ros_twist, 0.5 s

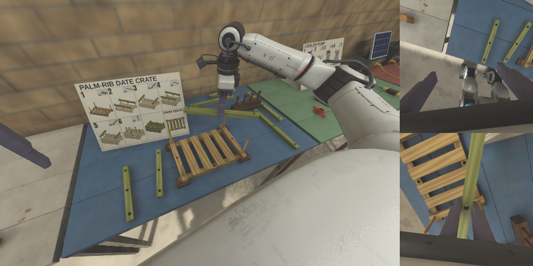R 481 -322 976, 0 0 -100, 81 -58 0, 21. L 361 220 1118, 0 0 -100, 34 -94 0, 128. Base. Camera 139 -38 1331, 58 -32 -75, -48 -88 0

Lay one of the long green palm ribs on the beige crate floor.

right_twist: {linear: {x: 0.039, y: 0.106, z: -0.011}, angular: {x: 0.00, y: 0.00, z: 0.66}}
right_gripper: {position: 0.000}
left_twist: {linear: {x: 0.000, y: 0.000, z: 0.000}, angular: {x: 0.00, y: 0.00, z: 0.00}}
left_gripper: {position: 0.128}
cmd_vel: {linear: {x: 0.000, y: 0.000}, angular: {z: 0.000}}
